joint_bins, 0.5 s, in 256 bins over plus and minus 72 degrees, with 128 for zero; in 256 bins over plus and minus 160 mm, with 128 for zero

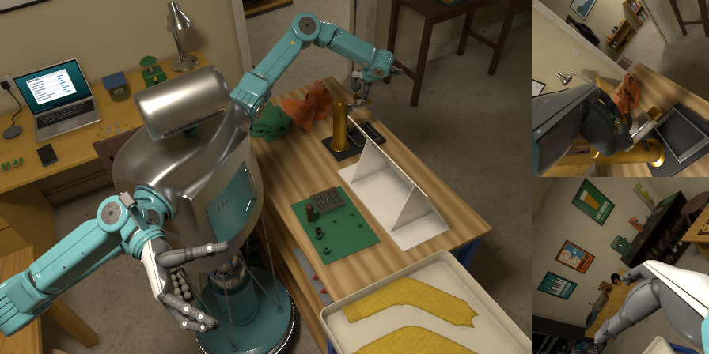R joints 32 103 24 137 -115 77 -12, 408 -358 641, 93 37 0, 35 -89 -29, 96, tips 15 -12 123, 21 106 124, 4 106 125. L joints -11 114 -20 82 -83 91 -48, 242 671 239, -9 -9 -99, 82 -58 -2, 9, tips 17 -30 107, 18 -63 108, 6 -45 63. Torso joints 372. Base. Camera 695 -556 1223, -42 54 -73, 85 51 -11

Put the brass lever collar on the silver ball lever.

128 128 128 128 128 128 128 255 128 128 128 128 128 128 128 128 128 168 150 74 175 81 60 81 0 128 128 128 128 128 128 128 128 128 128 128 128 128
